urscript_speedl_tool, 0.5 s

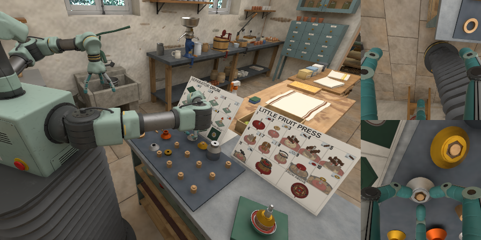R 95 654 829, 0 100 0, -77 0 -64, 33, tips 0 -25 132, 21 12 132, -21 12 132. L -431 425 950, 0 100 0, 96 0 -28, 142, tips 0 82 147, 71 -41 147, -71 -41 147. Base. Camera 1550, 2 55 83, 100 -4 0

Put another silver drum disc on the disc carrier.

speedl(in_tool([-0.001, 0.001, 0.001, 0.00, 0.00, 0.00]), a=5) # right
rq_move(196) # right
set_thumb([0.000, 0.000, 0.000]) # right
set_index([0.000, 0.000, 0.000]) # right
set_middle([0.000, 0.000, 0.000]) # right
speedl(in_tool([0.000, 0.000, 0.000, 0.00, 0.00, 0.00]), a=5) # left
rq_move(0) # left
set_thumb([0.000, 0.000, 0.000]) # left
set_index([0.000, 0.000, 0.000]) # left
set_middle([0.000, 0.000, 0.000]) # left
set_base([0.000, 0.000, 0.000])
